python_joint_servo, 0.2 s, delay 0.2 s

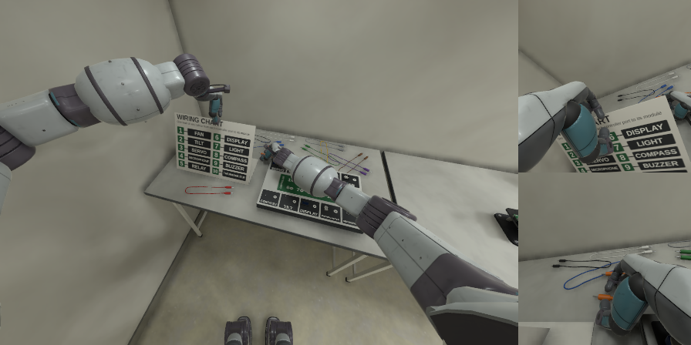R joints 55 22 -62 68 12 -34 102, 873 -26 -1, 30 59 -75, 89 -45 0, 8, tips 25 38 132, 26 80 135, 9 54 93. L joints 93 46 -84 100 53 -70 59, 781 175 308, 0 0 -100, -100 0 0, 9, tips 24 -37 133, 26 -80 135, 8 -54 93. Torso joints 546. Base. Head 0 51. Camera 132 0 740, 63 0 -77, 0 -100 0
right.servo_j([0.962, 0.392, -1.087, 1.182, 0.215, -0.593, 1.781])
right.gripper.move(0.008)
right.move_thumb(0.025, 0.038, 0.132)
right.move_index(0.026, 0.080, 0.135)
right.move_middle(0.009, 0.054, 0.093)
left.servo_j([1.629, 0.804, -1.470, 1.749, 0.922, -1.216, 1.036])
left.gripper.move(0.009)
left.move_thumb(0.024, -0.037, 0.133)
left.move_index(0.026, -0.080, 0.135)
left.move_middle(0.008, -0.054, 0.093)
torso.move(0.546)
base.move(0.000, 0.000, 0.000)
head.move(0.000, 0.888)

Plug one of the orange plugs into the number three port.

right.servo_j([0.961, 0.386, -1.086, 1.172, 0.210, -0.590, 1.784])
right.gripper.move(0.004)
right.move_thumb(0.024, 0.041, 0.133)
right.move_index(0.026, 0.075, 0.135)
left.servo_j([1.632, 0.804, -1.469, 1.746, 0.924, -1.216, 1.033])
left.gripper.move(0.010)
left.move_index(0.026, -0.079, 0.135)
left.move_middle(0.008, -0.055, 0.093)
head.move(-0.001, 0.885)
